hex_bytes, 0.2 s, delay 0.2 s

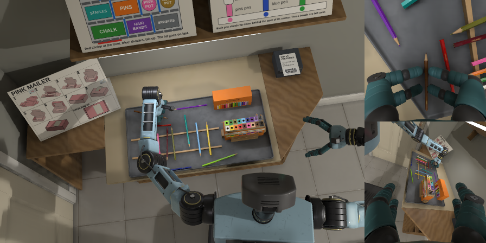R 327 1411 506, -87 45 20, -5 -49 87, 112, tips 19 -66 131, 19 66 131, -19 66 131, -19 -66 131. L -286 1702 747, 1 100 0, -29 0 -96, 8, tips 19 12 109, 19 -12 109, -19 -12 109, -19 12 109. Base. Camera 1729, -10 92 38, 99 10 0

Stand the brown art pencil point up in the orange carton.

800800800800800800000800800800800800800800800800800800800800800800800800800ED6800800800800800800800800800800800800800800800
